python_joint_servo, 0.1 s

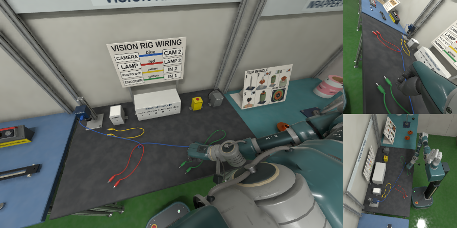R joints 26 96 -89 136 -33 -18 91, 267 -225 81, 9 10 -99, 81 57 13, 0, tips 10 44 123, 17 49 125, 6 45 62, -10 43 56, -22 42 51. Torso joints 824. Base. Camera 119 -42 691, 57 -30 -77, -47 -88 0
arm.servo_j([0.462, 1.674, -1.551, 2.382, -0.576, -0.318, 1.594])
arm.gripper.move(0.000)
arm.move_thumb(0.010, 0.044, 0.123)
arm.move_index(0.017, 0.049, 0.125)
arm.move_middle(0.006, 0.045, 0.062)
arm.move_ring(-0.010, 0.043, 0.056)
arm.move_little(-0.022, 0.042, 0.051)
torso.move(0.824)
base.move(0.000, 0.000, 0.000)

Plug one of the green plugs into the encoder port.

arm.servo_j([0.475, 1.671, -1.566, 2.384, -0.495, -0.325, 1.749])
arm.move_thumb(0.018, 0.071, 0.110)
arm.move_index(0.023, 0.021, 0.109)
arm.move_middle(0.006, 0.045, 0.063)
arm.move_ring(-0.010, 0.042, 0.057)
arm.move_little(-0.021, 0.042, 0.051)
